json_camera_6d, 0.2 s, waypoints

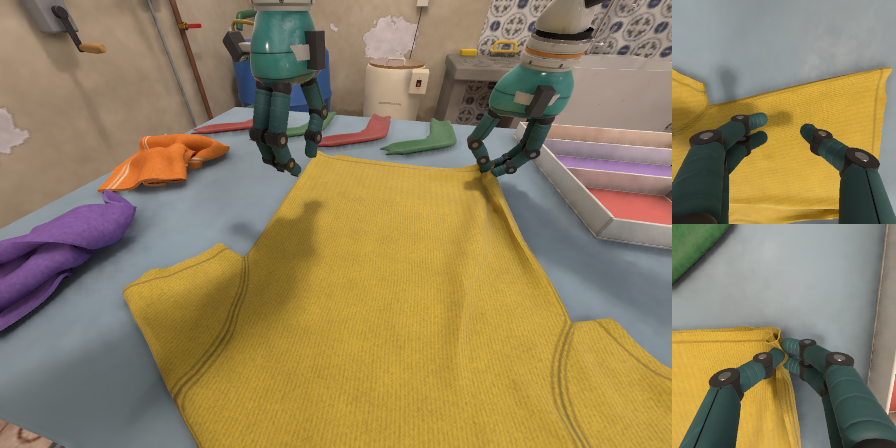R 263 -99 406, 3 67 74, 97 17 -19, 0, tips 0 -8 144, 12 6 145, -12 6 145. L -50 -94 327, 0 75 66, 50 -57 65, 36, tips 0 27 146, 12 -26 146, -12 -26 146. Base. Head 0 41. Camera 228, 0 -75 -66
{"right": {"position": [0.263, -0.099, 0.406], "rotation": [0.253, -0.724, 0.642, 0.967, 0.171, -0.188], "gripper": 0.000, "thumb": [0.000, -0.008, 0.144], "index": [0.012, 0.006, 0.145], "middle": [-0.012, 0.006, 0.145]}, "left": {"position": [-0.050, -0.094, 0.327], "rotation": [-0.867, -0.327, 0.375, 0.498, -0.574, 0.650], "gripper": 0.036, "thumb": [0.000, 0.027, 0.146], "index": [0.012, -0.026, 0.146], "middle": [-0.012, -0.026, 0.146]}, "base": [0.000, 0.000, 0.000], "head": [-0.001, 0.719]}

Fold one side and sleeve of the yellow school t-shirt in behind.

{"right": {"position": [0.280, -0.095, 0.400], "rotation": [0.310, -0.711, 0.631, 0.950, 0.208, -0.232], "gripper": 0.000, "thumb": [0.000, -0.002, 0.142], "index": [0.012, 0.002, 0.144], "middle": [-0.012, 0.001, 0.144]}, "left": {"position": [-0.049, -0.095, 0.326], "rotation": [-0.868, -0.326, 0.373, 0.496, -0.574, 0.652], "gripper": 0.035, "thumb": [0.000, 0.027, 0.146], "index": [0.012, -0.026, 0.146], "middle": [-0.012, -0.026, 0.146]}, "base": [-0.009, -0.016, 0.056], "head": [-0.001, 0.721]}
